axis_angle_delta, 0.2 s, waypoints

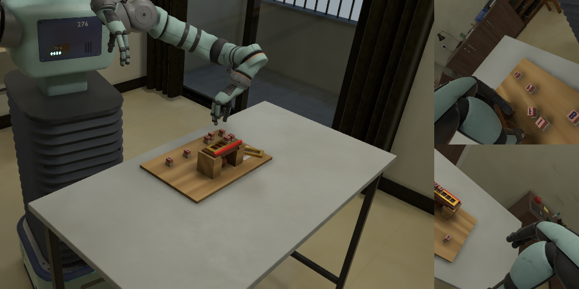R 339 50 1092, 0 0 -100, 100 0 0, 81, tips 13 -10 103, 18 89 104, 3 89 105. L 463 318 899, 1 -1 -100, -21 98 -2, 14, tips 12 -21 104, 13 -58 105, 5 -37 62. Camera 1392 -399 1489, -69 53 -50, 57 82 9

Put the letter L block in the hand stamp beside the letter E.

right position: 0.0 0.0 0.0; rotation: 0.87 -0.47 -0.16 0.1
left position: -1.6 0.5 -0.8; rotation: 0.01 0.03 -1.00 20.5; gripper: 1.4; thumb: 0.0 -0.1 0.0; index: 0.0 0.0 0.0; middle: 0.0 0.0 0.0
